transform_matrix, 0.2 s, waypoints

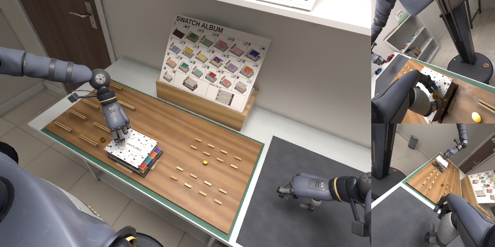R 465 -433 115, 0 0 -100, 0 100 0, 17, tips 17 24 107, 17 69 107, 6 43 74, -10 40 66, -21 39 60. L 405 209 93, 0 0 -100, 50 87 0, 23, tips 15 -28 124, 24 -66 126, 6 -66 125, -10 -41 64, -22 -40 57. Base. Camera 92 -241 748, 58 29 -76, 48 -87 3
right matrix: -1.000 -0.002 -0.001 0.465 -0.002 1.000 0.003 -0.433 0.001 0.003 -1.000 0.115; gripper: 0.017; thumb: 0.017 0.024 0.107; index: 0.017 0.069 0.107; middle: 0.006 0.043 0.074; ring: -0.010 0.040 0.066; little: -0.021 0.039 0.060
left matrix: -0.865 0.501 0.000 0.405 0.501 0.865 0.004 0.209 0.002 0.003 -1.000 0.093; gripper: 0.023; thumb: 0.015 -0.028 0.124; index: 0.024 -0.066 0.126; middle: 0.006 -0.066 0.125; ring: -0.010 -0.041 0.064; little: -0.022 -0.040 0.057
base: 0.000 0.000 0.000

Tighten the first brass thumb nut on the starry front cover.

right matrix: -1.000 -0.002 -0.001 0.465 -0.002 1.000 0.003 -0.434 0.001 0.003 -1.000 0.115; thumb: 0.017 0.023 0.107; ring: -0.010 0.040 0.065; little: -0.021 0.039 0.059
left matrix: -0.996 0.084 0.005 0.405 0.084 0.996 0.004 0.209 -0.005 0.005 -1.000 0.093; ring: -0.010 -0.041 0.065; little: -0.022 -0.040 0.058
